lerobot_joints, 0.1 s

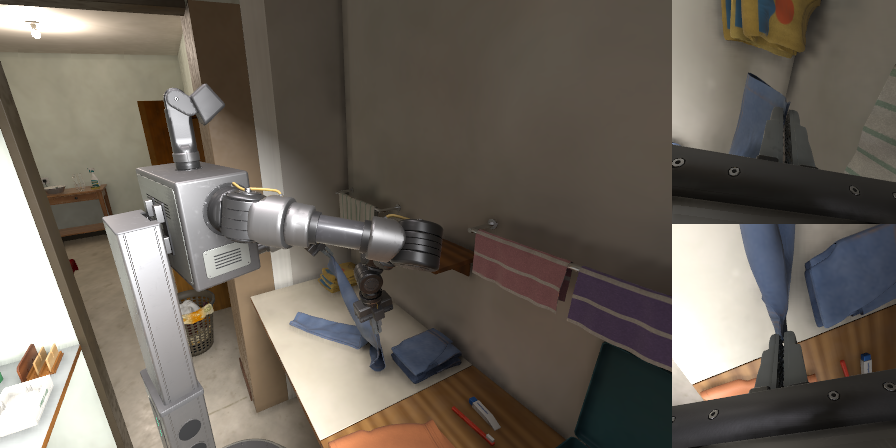R joints 78 55 -113 119 -55 -31 79, 418 -337 211, 21 3 -98, 91 -37 18, 3. L joints 22 6 -24 96 -5 -75 107, 637 139 253, 65 -7 -76, 73 -22 64, 4. Torso joints 933. Base. Camera -247 -925 874, 62 71 -33, 74 -67 -5
{"right_j1.pos": 77.7, "right_j2.pos": 54.8, "right_j3.pos": -113.4, "right_j4.pos": 119.4, "right_j5.pos": -54.7, "right_j6.pos": -31.4, "right_j7.pos": 78.7, "right_grip.pos": 3, "left_j1.pos": 21.9, "left_j2.pos": 5.9, "left_j3.pos": -24.3, "left_j4.pos": 96.0, "left_j5.pos": -4.7, "left_j6.pos": -75.1, "left_j7.pos": 106.6, "left_grip.pos": 4, "t1.pos": 932.7, "forward.pos": 0.0, "left.pos": 0.0, "turn_left.pos": 0.0}

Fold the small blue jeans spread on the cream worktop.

{"right_j1.pos": 76.5, "right_j2.pos": 54.9, "right_j3.pos": -114.3, "right_j4.pos": 122.0, "right_j5.pos": -55.8, "right_j6.pos": -32.0, "right_j7.pos": 79.1, "right_grip.pos": 4, "left_j1.pos": 21.1, "left_j2.pos": 6.1, "left_j3.pos": -25.2, "left_j4.pos": 96.9, "left_j5.pos": -5.7, "left_j6.pos": -76.1, "left_j7.pos": 108.7, "left_grip.pos": 6, "t1.pos": 932.1, "forward.pos": 0.1, "left.pos": 0.0, "turn_left.pos": 0.0}
